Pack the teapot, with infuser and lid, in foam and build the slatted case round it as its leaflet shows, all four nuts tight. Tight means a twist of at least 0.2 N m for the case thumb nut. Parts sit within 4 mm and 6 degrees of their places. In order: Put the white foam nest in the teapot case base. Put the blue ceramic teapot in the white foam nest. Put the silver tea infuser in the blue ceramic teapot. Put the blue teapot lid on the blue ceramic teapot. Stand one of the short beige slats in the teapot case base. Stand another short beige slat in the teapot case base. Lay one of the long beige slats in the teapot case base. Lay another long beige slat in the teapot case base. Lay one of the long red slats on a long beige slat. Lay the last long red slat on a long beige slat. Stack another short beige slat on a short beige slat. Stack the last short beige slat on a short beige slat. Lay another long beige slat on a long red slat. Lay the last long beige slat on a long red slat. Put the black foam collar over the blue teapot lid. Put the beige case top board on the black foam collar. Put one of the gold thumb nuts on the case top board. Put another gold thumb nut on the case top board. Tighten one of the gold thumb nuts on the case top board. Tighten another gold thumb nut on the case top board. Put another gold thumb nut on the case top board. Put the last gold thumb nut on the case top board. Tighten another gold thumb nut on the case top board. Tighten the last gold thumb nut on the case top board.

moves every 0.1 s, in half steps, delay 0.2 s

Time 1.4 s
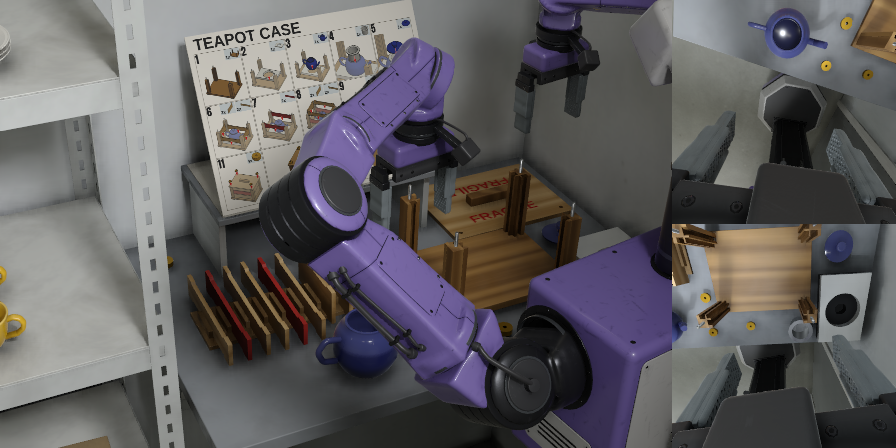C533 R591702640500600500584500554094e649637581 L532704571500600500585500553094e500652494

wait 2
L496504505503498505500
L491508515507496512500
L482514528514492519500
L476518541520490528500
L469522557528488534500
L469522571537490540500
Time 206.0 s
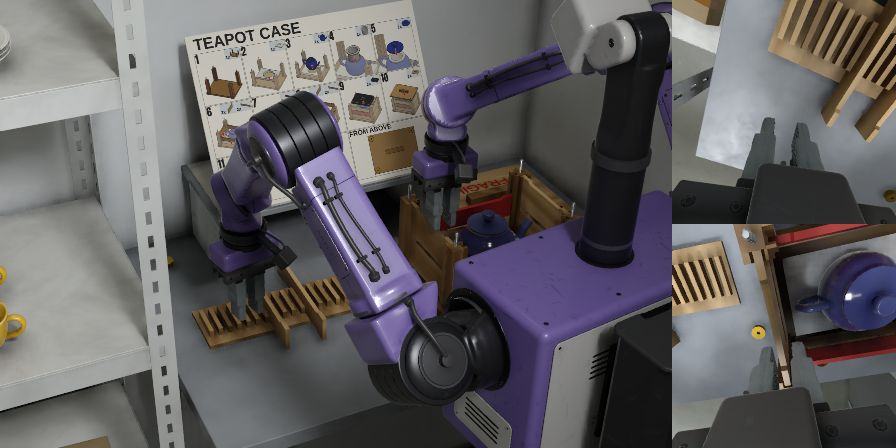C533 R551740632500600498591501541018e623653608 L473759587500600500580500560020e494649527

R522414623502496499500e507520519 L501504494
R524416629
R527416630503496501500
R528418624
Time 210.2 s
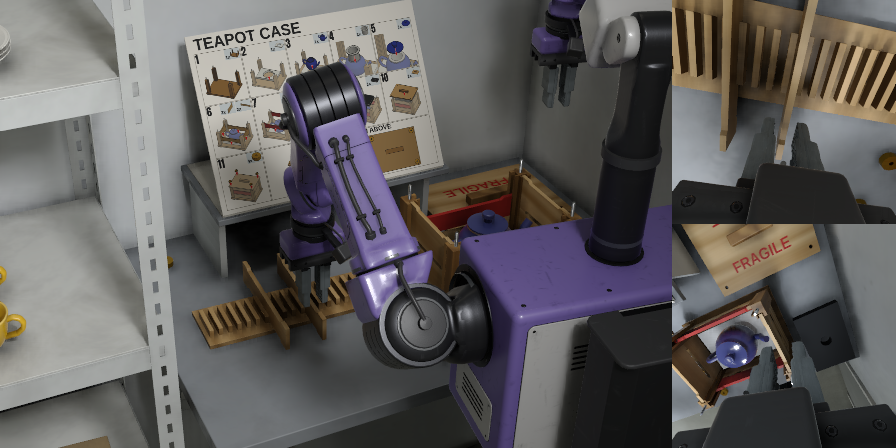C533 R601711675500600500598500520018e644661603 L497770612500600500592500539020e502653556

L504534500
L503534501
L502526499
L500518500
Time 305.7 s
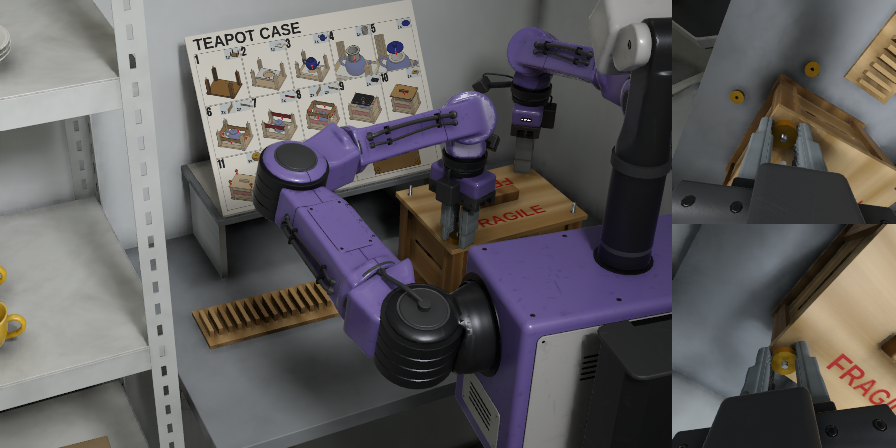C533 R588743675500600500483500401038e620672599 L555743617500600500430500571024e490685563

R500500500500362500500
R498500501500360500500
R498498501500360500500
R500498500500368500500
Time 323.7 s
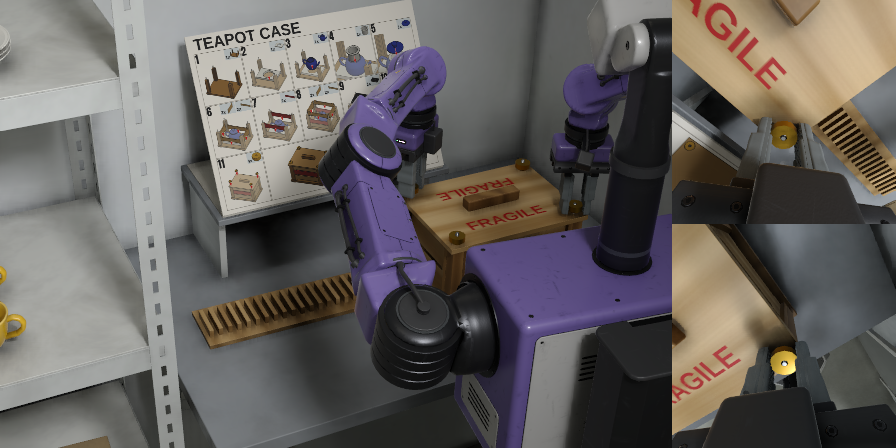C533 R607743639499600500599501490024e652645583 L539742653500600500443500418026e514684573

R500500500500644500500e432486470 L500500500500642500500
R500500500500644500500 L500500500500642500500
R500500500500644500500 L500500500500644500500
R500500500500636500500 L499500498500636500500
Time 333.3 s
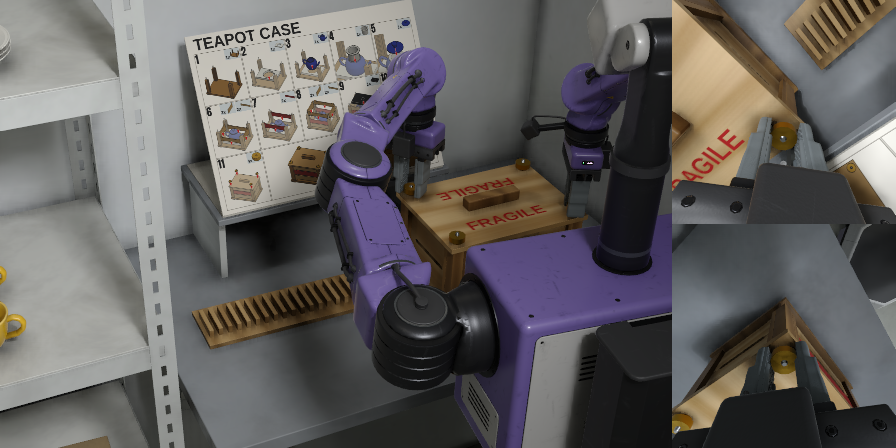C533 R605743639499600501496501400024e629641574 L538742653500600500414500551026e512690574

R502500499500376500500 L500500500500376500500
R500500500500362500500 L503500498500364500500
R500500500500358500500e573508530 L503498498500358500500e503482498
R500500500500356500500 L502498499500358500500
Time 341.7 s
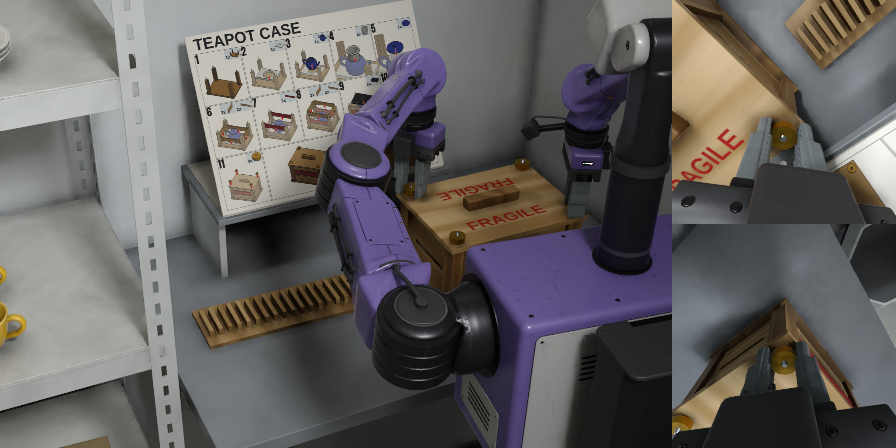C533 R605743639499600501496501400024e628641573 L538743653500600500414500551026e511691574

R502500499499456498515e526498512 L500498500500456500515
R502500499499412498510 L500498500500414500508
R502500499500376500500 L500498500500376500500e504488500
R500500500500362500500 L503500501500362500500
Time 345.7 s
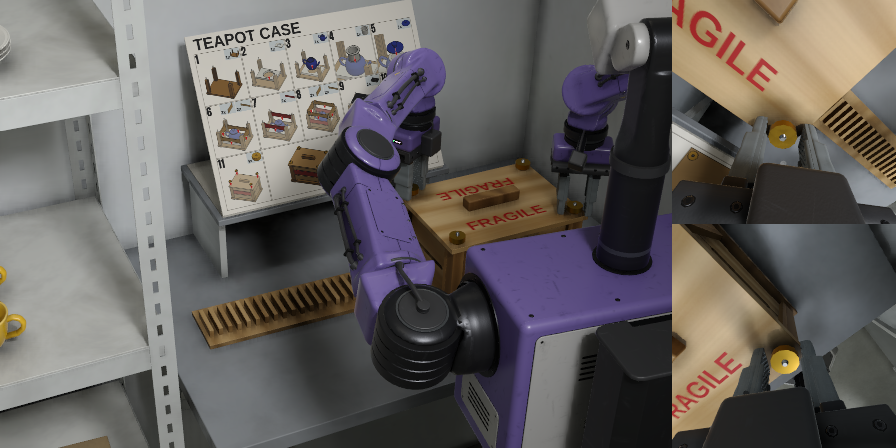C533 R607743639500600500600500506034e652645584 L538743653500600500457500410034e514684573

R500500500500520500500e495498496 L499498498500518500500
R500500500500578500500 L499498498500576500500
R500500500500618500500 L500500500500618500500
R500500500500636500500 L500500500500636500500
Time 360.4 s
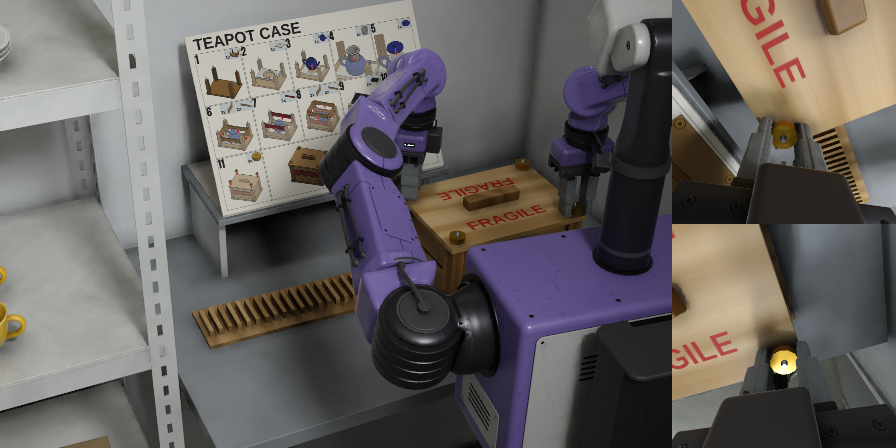C533 R607744639500600500598500522026e653646585 L539743653500600500472500404025e514684573

R500500500500646500500 L500500500500644500500e489522502
R500500500500646500500 L497500499500646500500
R500500500502648499500e429486469 L499500498500646500500
R500500500502640499500 L499500498500640500500
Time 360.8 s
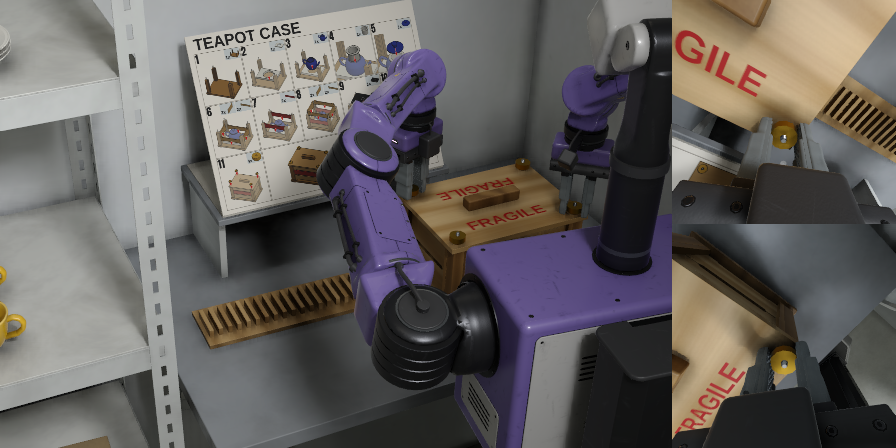C533 R606744639499600500588500452025e642643580 L538743653500600500416500446025e513687573

R502500499502606499500 L499500498500604500500
R501500497500562500500 L499500498500562500500
hold
hold
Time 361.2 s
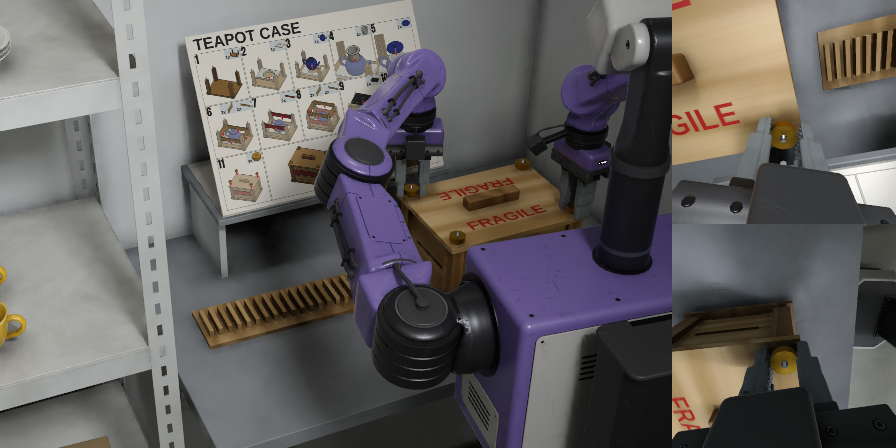C533 R606744639500600501537501407026e634641576 L538743653500600500401500511027e512689573

hold
hold
R501500497500538500500 L497500499500538500500
R499500498500570500500 L499500498500572500500e497516502
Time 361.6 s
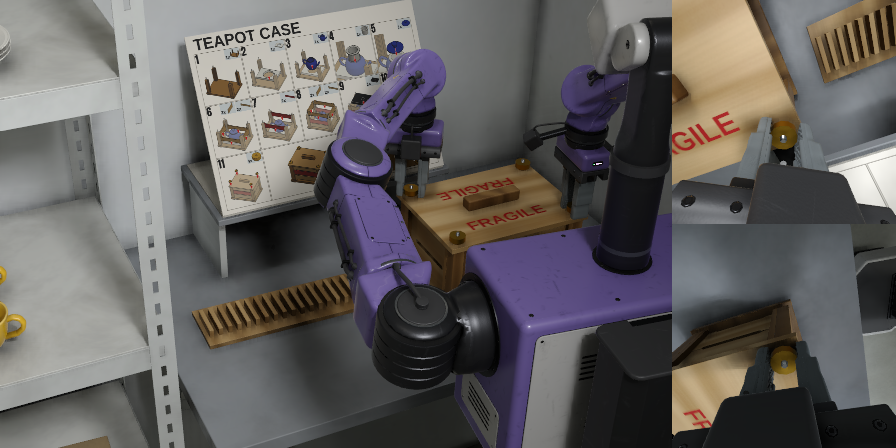C533 R606744639499600501530501405025e633641576 L538743653500600500402500518026e512689573

R499500498500572500500 L499500498500572500500
L498500497500548500500
L497500499
hold
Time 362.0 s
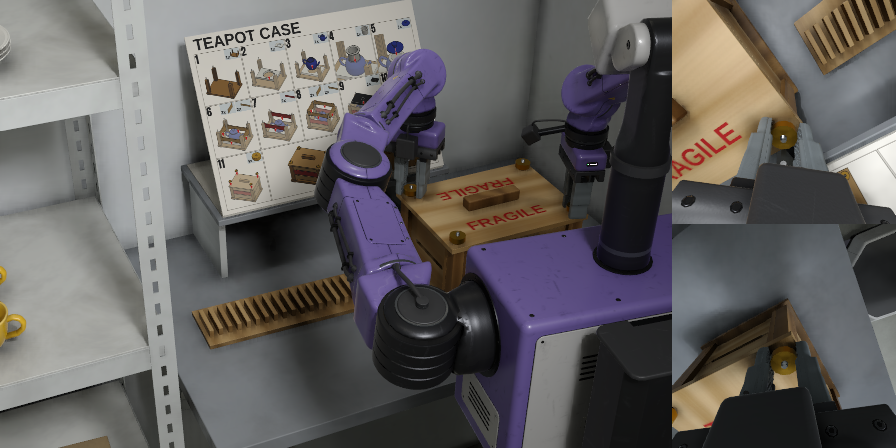C533 R605744639500600501502501400026e629642574 L538743653500600500411500546025e511691574

hold
hold
R501500497500502500514 L497500499501500502514
R501500497500502500509 L497500499501500502510
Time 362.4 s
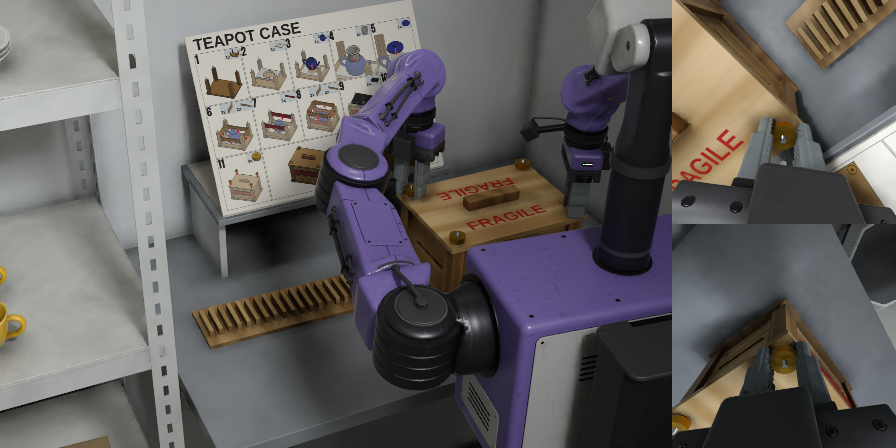C533 R605744639500600501497501400025e629642574 L538743653501600500414500550024e511691574

hold
R500500500500500500500 L502498499
hold
hold
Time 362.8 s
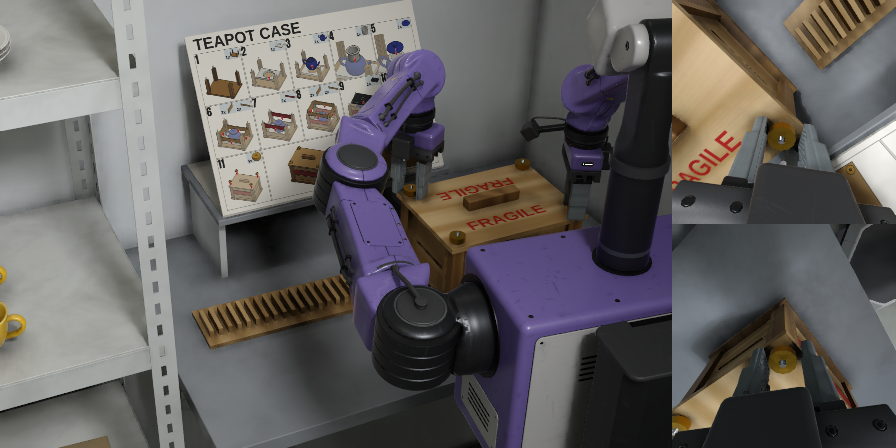C533 R605744639500600501496501400034e629641574 L538743653500600501414500550034e511691573

hold
L500500500500500500466
R500500500
hold
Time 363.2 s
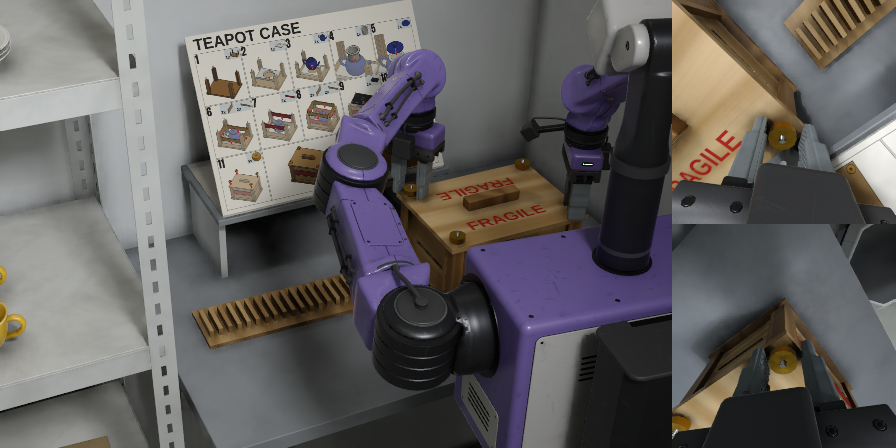C533 R605744639500600500496500400034e629641574 L538743653500600501414500550025e511691573

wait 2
L500500500500504500500
L500500500500508500500
L500500500500516500500
L500500500500524500500
L500500500500528500500
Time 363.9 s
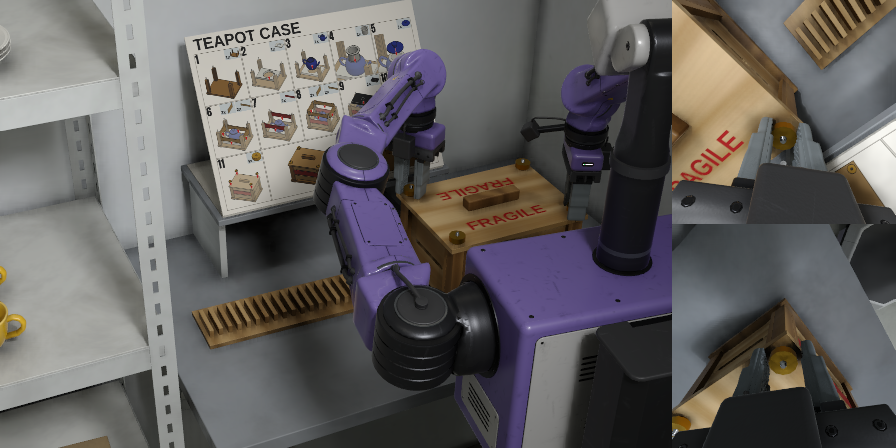C533 R605744639500600501496501400034e629642574 L538743653500600500415500552024e511691573

L500500500500528500500
hold
hold
L499500498500506500500
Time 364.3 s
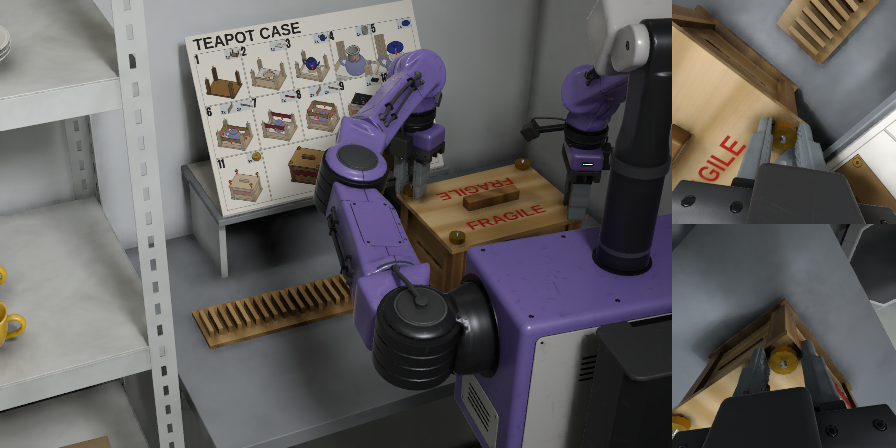C533 R605744639500600500496500400034e629642574 L538743653500600500422500563025e511692574

hold
hold
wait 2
L500500500500502500515
L500500500500502500509
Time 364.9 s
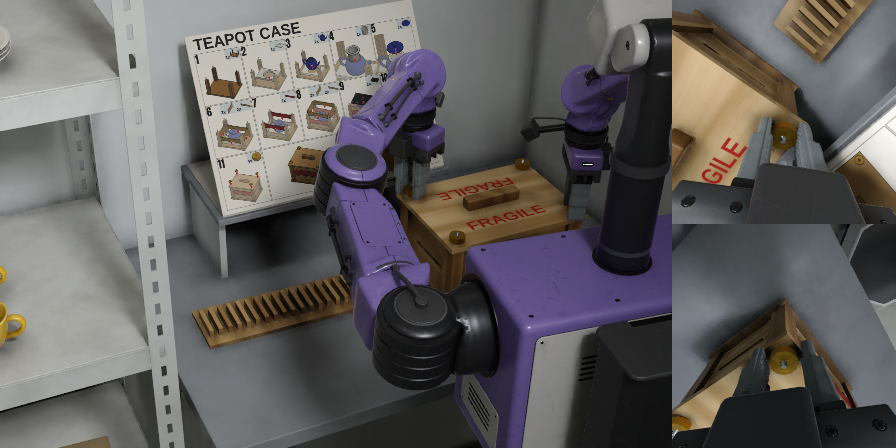C533 R605744639500600500496500400034e629642574 L538743653500600500423500564025e511692573

L500500500
hold
hold
hold
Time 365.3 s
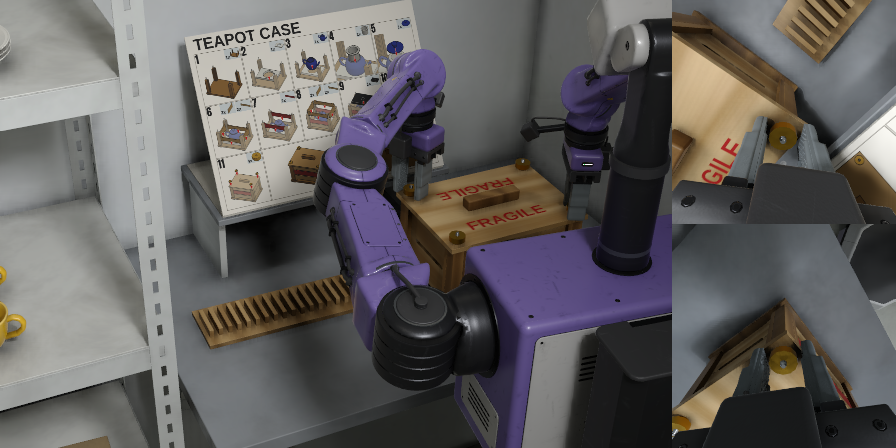C533 R605744639500600501496500400034e629642574 L538743653500600500424500565034e511692574

R495468508500496500500 L504468491500498500500
R488440519500492500500 L510440478500492500500
R474424549500480500500 L524426447500478500500
R463430577500468500506 L538432413500466500506e436444465
R452454605500456500500 L548456388500456500500
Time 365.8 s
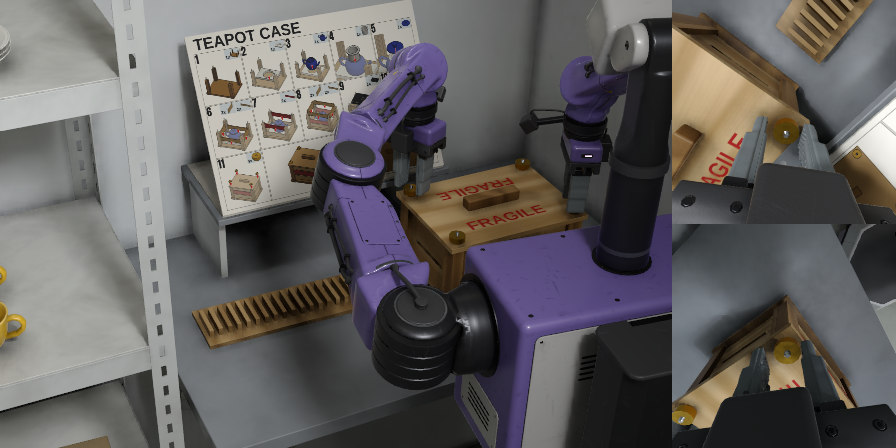C533 R604737641500600501500501400034e629641573 L539737650500600501421500562034e509688572

R446478621500450500500 L552478376497450499500
R444500629500448500500 L554496372497448499500
R447514627502448499500 L554508372497448499500
R456526610502454499500 L548520385497454499500e464468466
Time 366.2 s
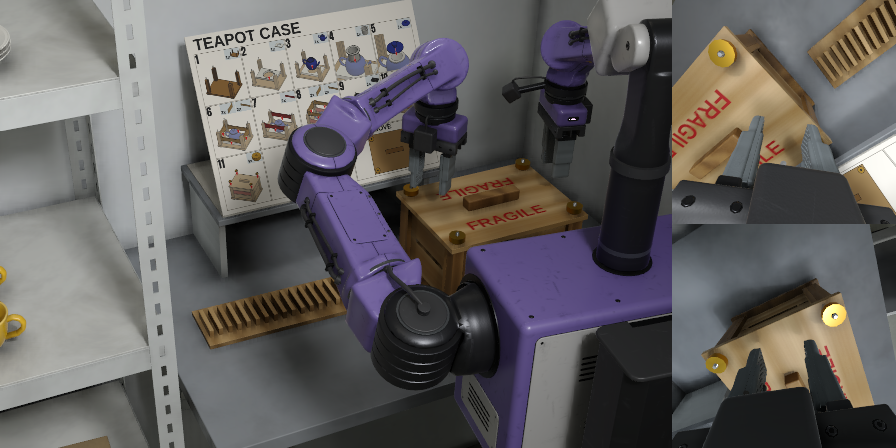C533 R596731658500600500524500403040e628650586 L547731633500600502409499541040e497679565

R465536588503462501500 L539530407497462499500
R477532557 L524528440
L513518468497486499500
hold
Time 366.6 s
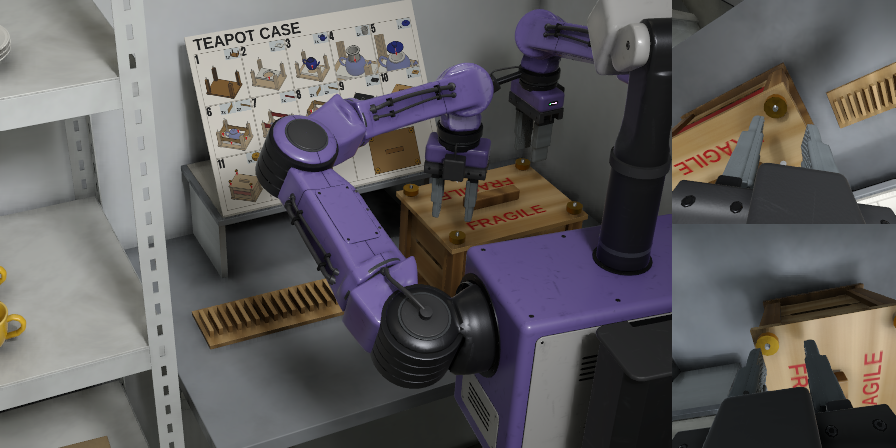C533 R591735672500600500544500410040e625664597 L553734618500600501402499522040e493675561

hold
hold
hold
R502512503500490500496 L503516501500486500496
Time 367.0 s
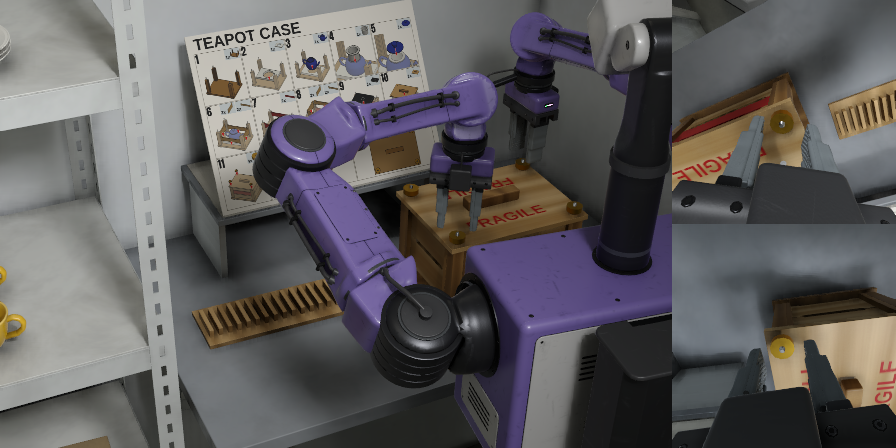C533 R590737675500600500546501411040e624670600 L554735616500600500402500518040e492674560

R503524505500482500500 L504532502500474500500
R502532503 L506540501500474500500
R501530502 L504538502
R500524500500496500500 L500530500
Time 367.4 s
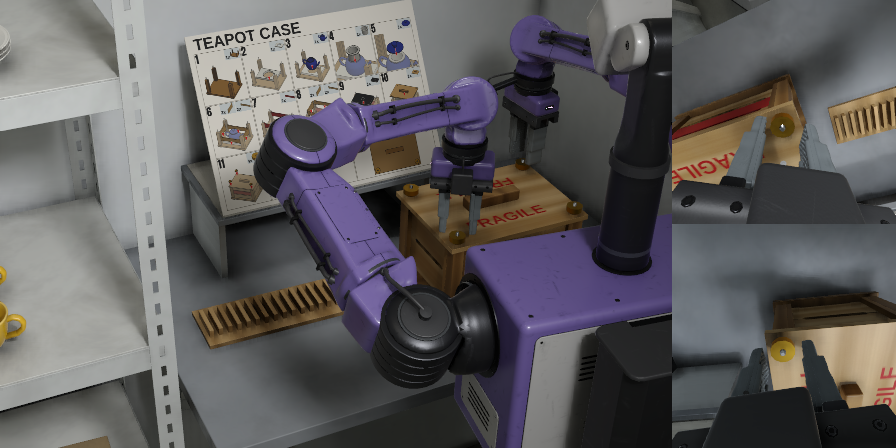C533 R590739675500600500552501415036e624671600 L555739616500600500400500508036e493675561

R500516500 L500520500
hold
hold
hold
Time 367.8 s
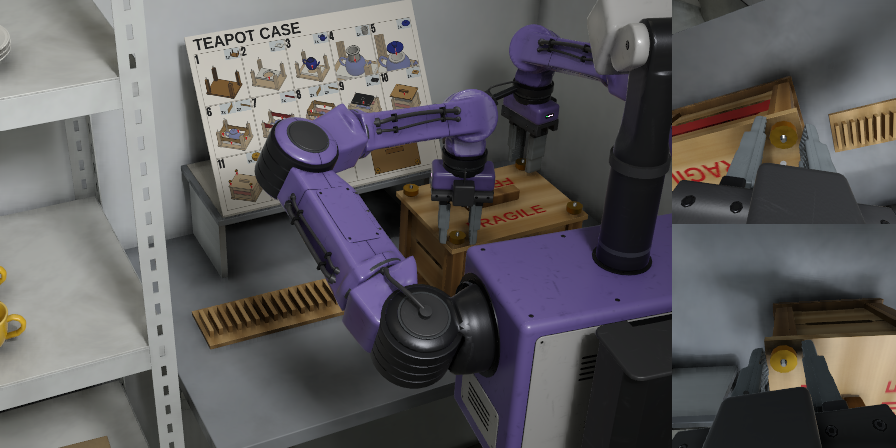C533 R590743675500600500553500415036e624672601 L555743616500600500400500505036e493676561

R500500500500500500464 L500500500500500500464
hold
hold
hold
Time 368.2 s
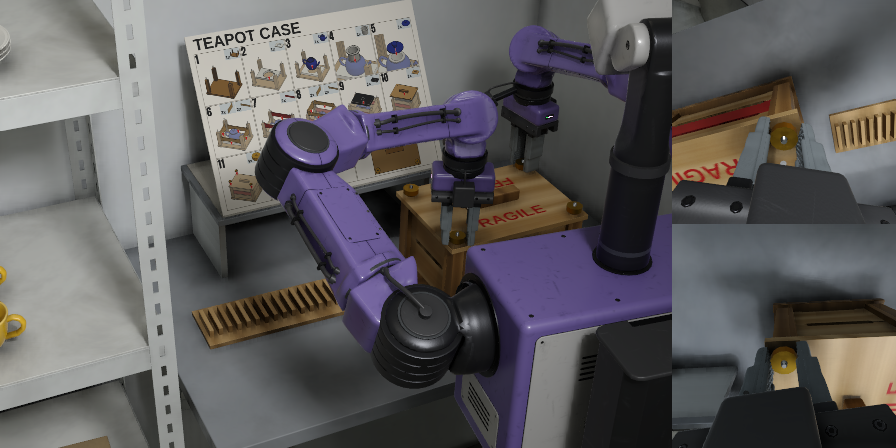C533 R590743676500600500553501415024e624672601 L555743616500600500400500505024e493676561

hold
R499500498500504500500 L500500500500504500500
R499498498500508500500 L500500500500508500500
R499498498500518500500 L500502500500516500500
R499498498500526500500 L500502500500526500500
R499498498500532500500 L500502500500532500500
R497498499500532500500 L500502500500534500500
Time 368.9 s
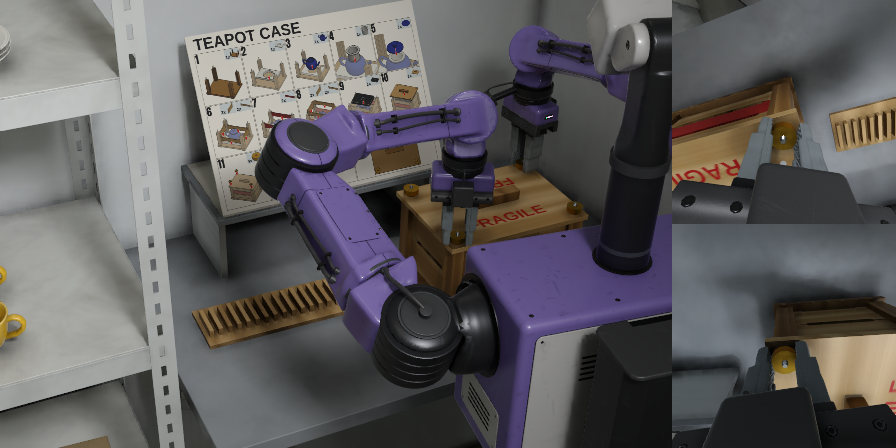C533 R590743675500600500548500413024e624672601 L555743616500600500401500510025e493676561

R497498499500524500500
R498498501500516500500 L500502500500516500500
hold
hold
